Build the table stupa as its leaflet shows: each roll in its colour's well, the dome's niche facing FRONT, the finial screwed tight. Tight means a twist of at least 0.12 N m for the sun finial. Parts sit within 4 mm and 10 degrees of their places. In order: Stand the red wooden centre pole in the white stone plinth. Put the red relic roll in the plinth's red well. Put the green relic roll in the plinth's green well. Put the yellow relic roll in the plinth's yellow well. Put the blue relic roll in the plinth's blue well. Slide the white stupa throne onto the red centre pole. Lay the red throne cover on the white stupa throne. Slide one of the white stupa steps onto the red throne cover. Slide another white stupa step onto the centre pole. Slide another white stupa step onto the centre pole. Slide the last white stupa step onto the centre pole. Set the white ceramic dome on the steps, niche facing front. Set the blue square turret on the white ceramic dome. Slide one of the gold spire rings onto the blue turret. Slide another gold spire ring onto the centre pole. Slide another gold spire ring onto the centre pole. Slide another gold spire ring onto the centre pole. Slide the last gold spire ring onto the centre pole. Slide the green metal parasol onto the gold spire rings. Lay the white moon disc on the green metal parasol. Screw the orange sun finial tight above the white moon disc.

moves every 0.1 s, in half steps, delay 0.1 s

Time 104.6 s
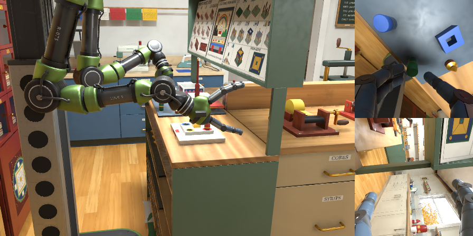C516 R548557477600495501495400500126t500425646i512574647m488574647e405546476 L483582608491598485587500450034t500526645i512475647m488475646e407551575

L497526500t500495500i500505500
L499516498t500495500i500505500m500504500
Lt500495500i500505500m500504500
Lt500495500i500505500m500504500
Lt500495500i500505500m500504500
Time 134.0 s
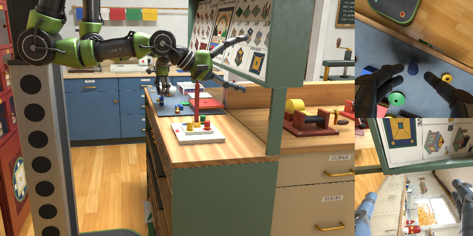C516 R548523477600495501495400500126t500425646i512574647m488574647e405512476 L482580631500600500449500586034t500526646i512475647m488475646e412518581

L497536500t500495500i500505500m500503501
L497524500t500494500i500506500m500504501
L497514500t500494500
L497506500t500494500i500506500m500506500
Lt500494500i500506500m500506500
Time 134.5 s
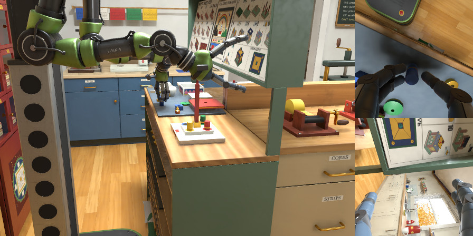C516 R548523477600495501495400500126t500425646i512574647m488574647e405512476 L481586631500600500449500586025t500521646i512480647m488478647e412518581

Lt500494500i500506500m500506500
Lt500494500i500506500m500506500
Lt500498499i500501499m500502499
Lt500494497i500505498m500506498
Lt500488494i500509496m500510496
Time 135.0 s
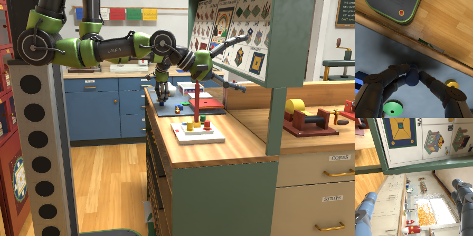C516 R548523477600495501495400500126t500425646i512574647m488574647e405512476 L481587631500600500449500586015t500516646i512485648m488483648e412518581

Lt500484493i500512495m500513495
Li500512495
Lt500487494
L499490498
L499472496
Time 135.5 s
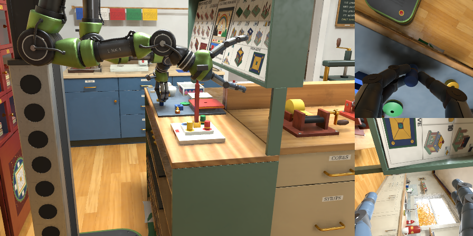C516 R548523477600495501495400500126t500425646i512574647m488574647e405512476 L481587631500600500449500586012t500514645i512486646m488484647e412518581

L504460472500506500500
L513460435502514499500
L523468399500528497500
L527476378501546494500
L530480368500558493500
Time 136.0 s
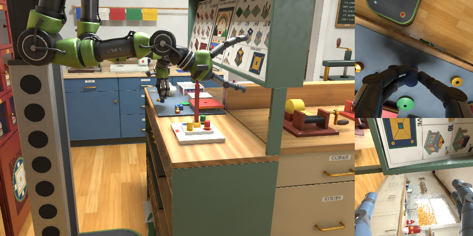C516 R548523477600495501495400500126t500425646i512574647m488574647e405512476 L483581623501600501455500590012t500513644i512486646m488484647e408518581

L534484363500566490500
L535488362497570490500
L538492362497570490500
L538496365495572491500
L538498365495572491500
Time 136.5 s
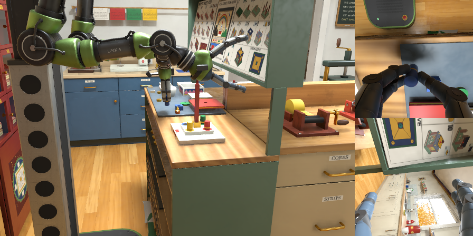C516 R548523477600495501495400500126t500425646i512574647m488574647e405512476 L490577594507600500499500600012t500513644i512486646m488484647e401516587

L541498366494570492500
L543496366494570492500
L546490369492570493500
L548486372492570493500
L551484380491564495500
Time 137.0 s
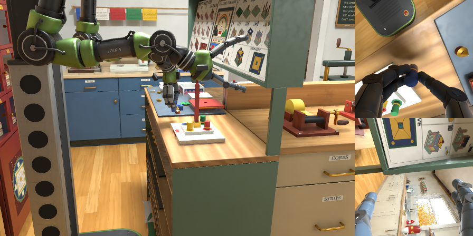C516 R548523477600495501495400500126t500425646i512574647m488574647e405512476 L498577569510599494544501590012t500513644i512486646m488484647e406517591

L550486388492552496500
L545494407495536496500t500488496m500514495
L538502431495522496500
L524506456
L513504477
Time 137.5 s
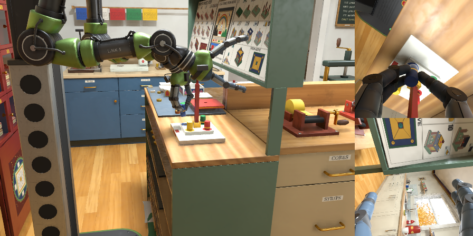C516 R548523477600495501495400500126t500425646i512574647m488574647e405512476 L508575544509599486575503566012t500514645i512486646m488484647e416518587

hold
hold
hold
L498500501
L498504501
L498508501499500498500
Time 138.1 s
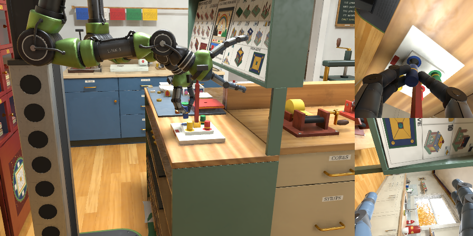C516 R548523477600495501495400500126t500425646i512574647m488574647e405512476 L510576541509598484576503565012t500514645i512486646m488484647e418518585

L498512501499500496500
L498514501498500494500
L498514501498500494500
L500514500496500495500
L501514502496500495500
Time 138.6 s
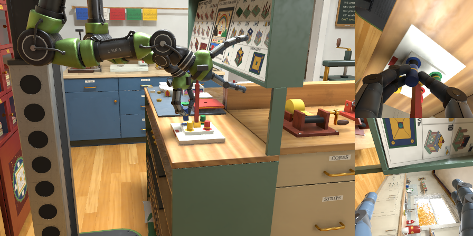C516 R548523477600495501495400500126t500425646i512574647m488574647e405512476 L510578542512598483576502565012t500514645i512486646m488484647e417518586

L501514502
L501514502498500497500
L500512500
L498508501
L497506502
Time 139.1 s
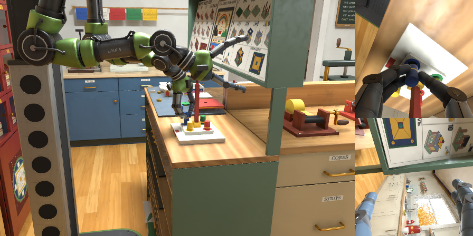C516 R548523477600495501495400500126t500425646i512574647m488574647e405512476 L511581542514597481576502564012t500514645i512486646m488484647e417518586

L496504505503500500500
L496504505504500502500
L498506501508500504500
L500508497512500506500
L502512496513500507500
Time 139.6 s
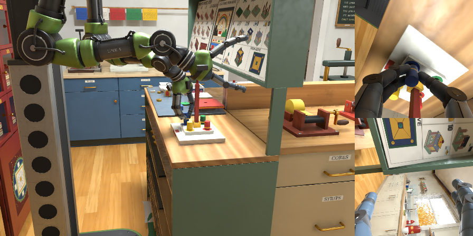C516 R548523477600495501495400500126t500425646i512574647m488574647e405512476 L510582542513598483576501564011t500514645i512486646m488484647e417518586

L504516495515500509500
L500500503496500498500
hold
L498498507
hold
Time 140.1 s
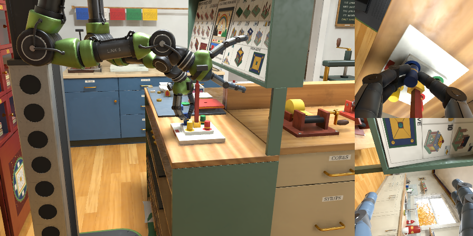C516 R548523477600495501495400500126t500425646i512574647m488574647e405512476 L510582542512598486577500564011t500513645i512486646m488484647e419518585

hold
hold
L498494501
L498488501
L500482500i500510497m500514494
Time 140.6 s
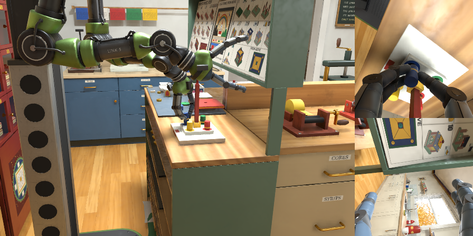C516 R548523477600495501495400500126t500425646i512574647m488574647e405512476 L510582542512598485577500564011t500514645i512487646m488484647e418518586

L500480500
L497474500501500504500
L494470499500500507500
L496476498
hold
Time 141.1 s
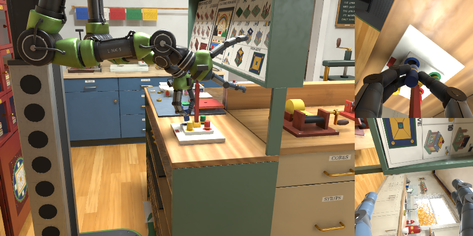C516 R548523477600495501495400500126t500425646i512574647m488574647e405512476 L510578542511598485576501564011t500514645i512487646m488484646e418518585

hold
hold
L498498501
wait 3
L497504500
L497510500
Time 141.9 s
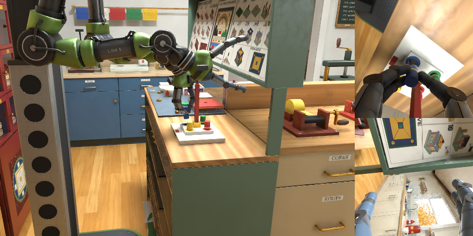C516 R548523477600495501495400500126t500425646i512574647m488574647e405512476 L510576542509598485576503564011t500514645i512487646m488484646e419518585

L498514501497500500500
L500514500
L498514501
L499514498499500498500
L500514500
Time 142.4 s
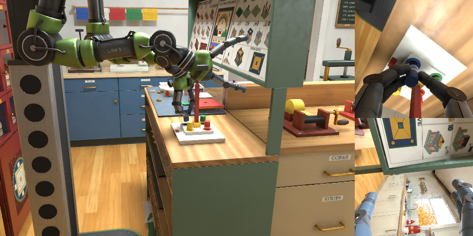C516 R548523477600495501495400500126t500425646i512574647m488574647e405512476 L510579542509598484576503564011t500514645i512487646m488484646e419518585

L498514501499500498500
L498514501
L498510501
L497506502
hold
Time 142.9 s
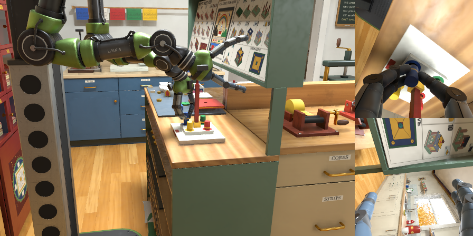C516 R548523477600495501495400500126t500425646i512574647m488574647e405512476 L510582542510598483576503564011t500514645i512487646m488484646e419518585

L495502504501500502500
L497504502505500504500
L497506500510500507500
L500508497513500507500
L502512496515500509500
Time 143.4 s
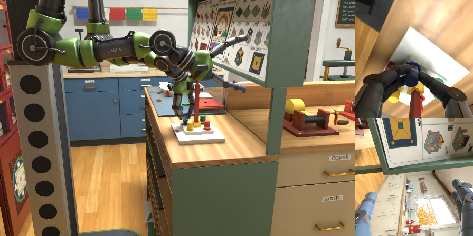C516 R548523477600495501495400500126t500425646i512574647m488574647e405512476 L510582542508599487576503564011t500514645i512487646m488484646e419518585

L504514495515500509500
L498500501496500498500
L498498504
hold
hold
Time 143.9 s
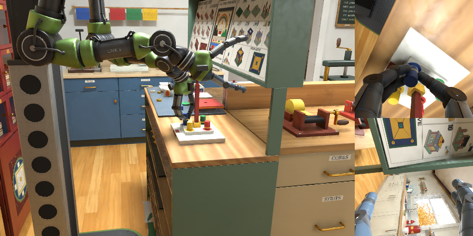C516 R548523477600495501495400500126t500425646i512574647m488574647e405512476 L510583542506599489576502564011t500513645i512486646m488484646e421518583

hold
hold
L500494500
L500488500
L498482501
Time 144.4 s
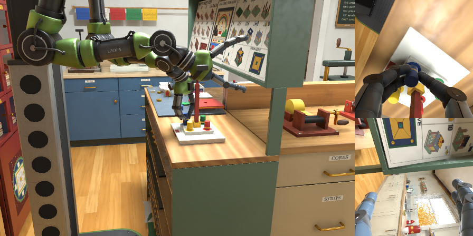C516 R548523477600495501495400500126t500425646i512574647m488574647e405512476 L510582542507599488576502564011t500514645i512487646m488484646e421518584

L497478502
L497474500498500497500
L498470497495500496500
L499476496495500496500
hold
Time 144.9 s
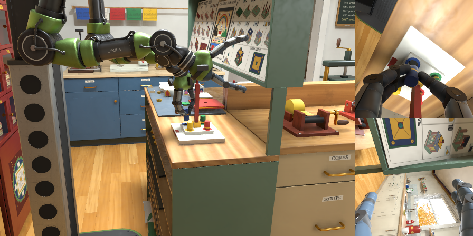C516 R548523477600495501495400500126t500425646i512574647m488574647e405512476 L510578542508599487576502564011t500514645i512487646m488484646e420518584

L500494500
hold
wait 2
L497500500499500498500
L498506501
L497510502497500500500
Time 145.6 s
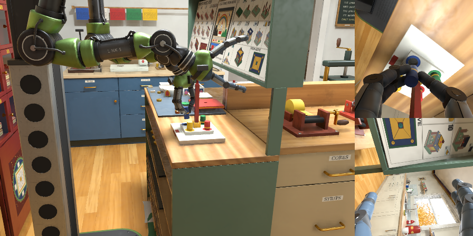C516 R548523477600495501495400500126t500425646i512574647m488574647e405512476 L510576541509599485576503564011t500514645i512487646m488484646e419518585

L497514502
L497514502496500501500
L498514501
L498512501496500501500
L498512501497500500500
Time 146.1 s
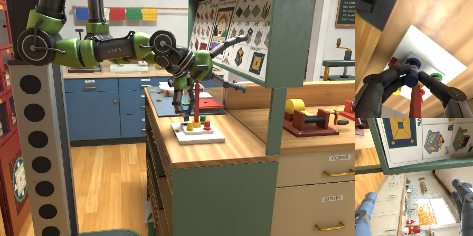C516 R548523477600495501495400500126t500425646i512574647m488574647e405512476 L510579542509598483576504564011t500514645i512487646m488484646e419518585

L498512501
L498512501
L497508502
L497504502
L495502504501500502500
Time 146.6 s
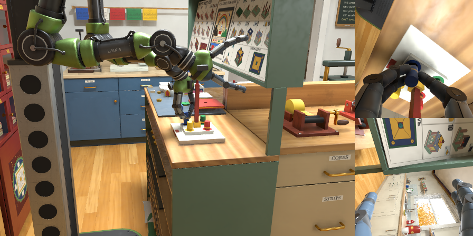C516 R548523477600495501495400500126t500425646i512574647m488574647e405512476 L510582542509598482576505564011t500514645i512487646m488484646e419518585

L495502504504500502500
L498504501509500505500
L500506497512500506500
L501510494513500507500
L501512494513500507500
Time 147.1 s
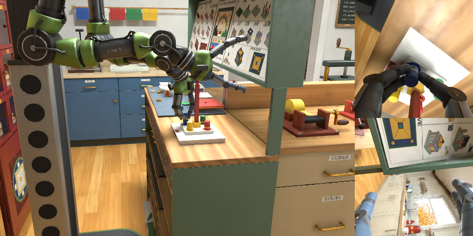C516 R548523477600495501495400500126t500425646i512574647m488574647e405512476 L510582542506599486576504565011t500514645i512487646m488484646e420518584

L502510493515500509500
L504506492515500509500
L502504493510500507500
Lt500490496i500508497m500511496
Lt500496499i500503499m500504499
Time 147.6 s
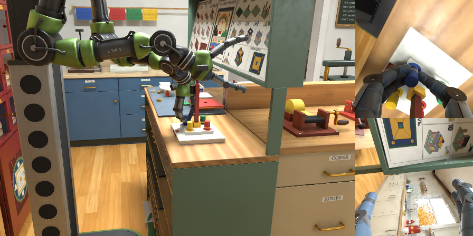C516 R548523477600495501495400500126t500425646i512574647m488574647e405512476 L511584541501600495576502565011t500514645i512487646m488484646e426518580

L498500501t500501500i500499500m500499500
Lt500502500i500498500m500498500
Lt500503500i500497500m500497500
Lt500504500i500496500m500496500
Lt500510500i500489500m500490500
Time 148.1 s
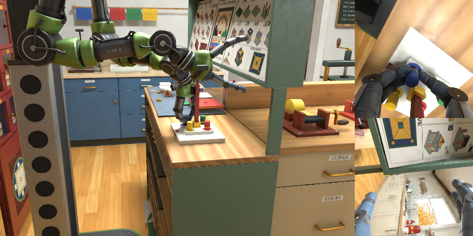C516 R548523477600495501495400500126t500425646i512574647m488574647e405512476 L511585541500600497576502565016t500517646i512485647m488482646e427518580

Li500491500m500493500
Lt500506500m500497500
Li500498500
Lm500501500
hold
hold
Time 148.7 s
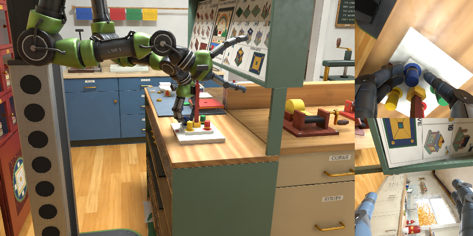C516 R548523477600495501495400500126t500425646i512574647m488574647e405512476 L511585541500600497576502565034t500526646i512475647m488475647e427518580

L484492515
L472486532
L471478568500498500500
L481476597499496498500t500504500i500496500m500496500
L494474623498490497500t500507500i500494500m500494500
L501474636496482495500t500504500i500496500m500496500
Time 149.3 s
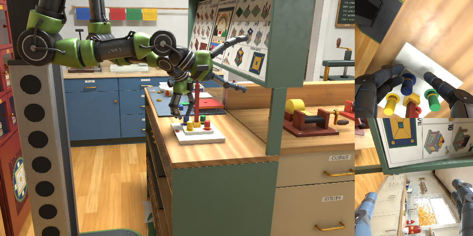C516 R548523477600495501495400500126t500425646i512574647m488574647e405512476 L507582550500600496576503565035t500526646i512475647m488475647e420518584

L503474639498474494500t500510500i500490500m500490500
L503474642497470492500t500503500i500496500m500496500
L503476642497466492500t500511500i500489500m500489500
L501478643495466491500t500503500i500497500m500497500
L504480643497464490500t500510500i500489500m500490500
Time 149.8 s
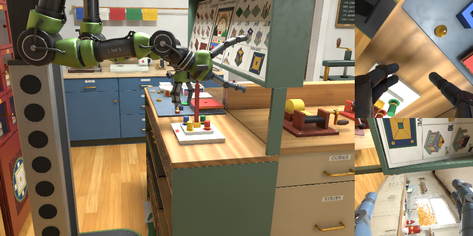C516 R548523477600495501495400500126t500425646i512574647m488574647e405512476 L509577579505600493563503577053t500536646i512465647m488465647e410518587

L506484642497464490500t500503500i500497500m500497500
L508490642498464491500t500511500i500489500m500489500
L510496641500464490500t500516500i500484500m500483500
L510498641500464490500t500524500i500476500m500476500
L511500643500464490500t500524500i500473499m500473499
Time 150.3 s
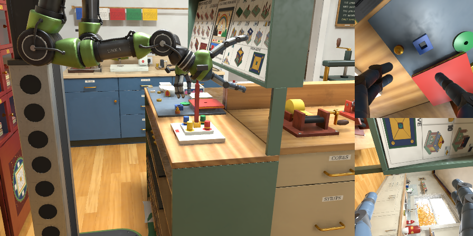C516 R548523477600495501495400500126t500425646i512574647m488574647e405512476 L511574608513599491542502591080t500549646i512452647m488452647e411518583

L511500643500464490500t500523496i500474495m500475495
L511500645500464490500t500517495
L510500644501464489500
L510500644501464489500
L508500642503466490500
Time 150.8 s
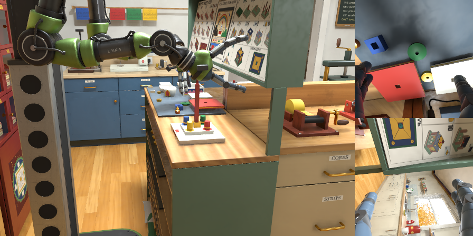C516 R548523477600495501495400500126t500425646i512574647m488574647e405512476 L514574638522597494517502598126t500580642i512420643m488421643e421518585

L508500642503466490500m500499500
L507502641503466490500
L504502640503466490500
L503502642504470492500
L502502640502478493500
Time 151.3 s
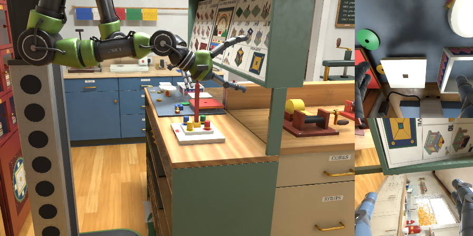C516 R548523477600495501495400500126t500425646i512574647m488574647e405512476 L517575668530595501493501600126t500582642i512419643m488419643e434517596

L503500632502486496500
L505500615
L505498592
L503498566503498500500
L499498538
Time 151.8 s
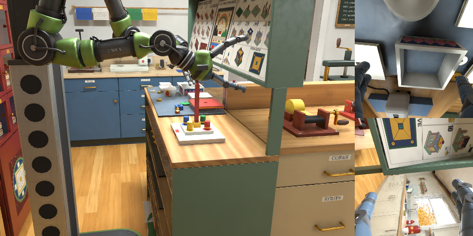C516 R548523478600495501495400500126t500425646i512574647m488574647e405512476 L518575693532595505483501599126t500582642i512419643m488419643e445511612

hold
hold
hold
hold
hold
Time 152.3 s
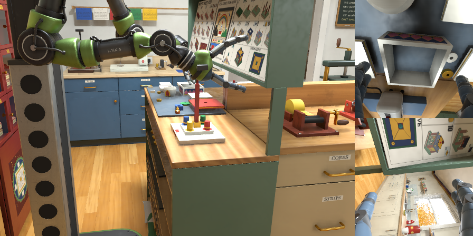C516 R548523477600495501495400500126t500425646i512574647m488574647e405512476 L518575700532595506482500598126t500582642i512419643m488419643e447509615

hold
hold
L499496496
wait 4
L496518498
L495536496
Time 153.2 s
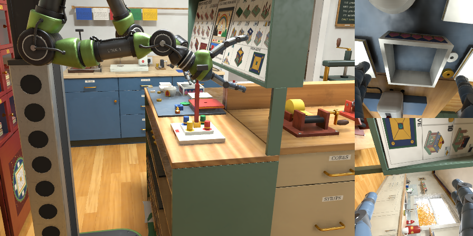C516 R548523477600495501495400500126t500425646i512574647m488574647e405512476 L519575699532595506482500598126t500582642i512419643m488419643e447509615

L495546496499500498500
L495542496t500496502i500504502m500504502
L496530498t500495503i500505503m500505503
L498516497
L499506498t500496502i500504502m500504502
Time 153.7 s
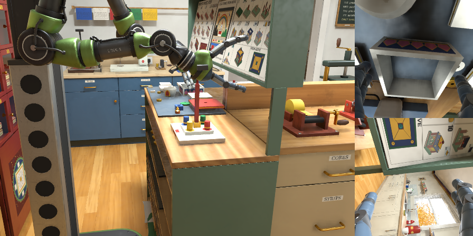C516 R548523478600495501495400500126t500425646i512574647m488574647e405512476 L518583699532594505482501598126t500579643i512421644m488422644e447508616

Lt500495502i500505502m500505502
Lm500505501
Lt500494501i500504501m500504501
Lt500499500i500506500m500506500
Li500505500m500505500
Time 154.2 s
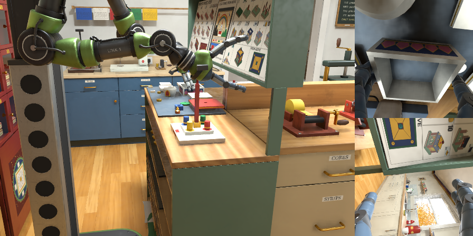C516 R548523478600495501495400500126t500425646i512574647m488574647e405512476 L518584699533594506482500598126t500573646i512428647m488429647e448508616

Lt500500501i500501500m500501500
Lt500483504i500508503m500508503
Lt500467506i500519505m500520505
Lt500457504i500531505m500530505
Lt500461503i500534505m500532505
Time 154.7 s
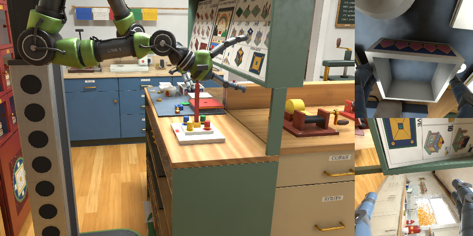C516 R548523478600495501495400500126t500425646i512574647m488574647e405512476 L518584699533594506482500598121t500568647i512430647m488430647e448508616

Li500535504m500534504
L499486496
L499462496i500535505
L501430494
L497400490
L491388469
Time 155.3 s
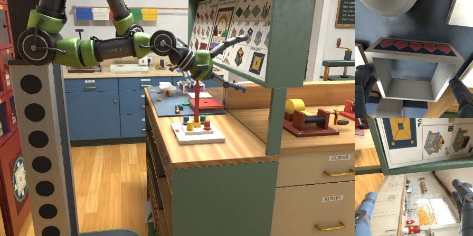C516 R548523478600495501495400500126t500425646i512574647m488574647e405512476 L518578699533594506482500598120t500568646i512430647m488431647e447509615

L485394438
L481410406
L478426383
L476440370500504500500
L474450364500508500500
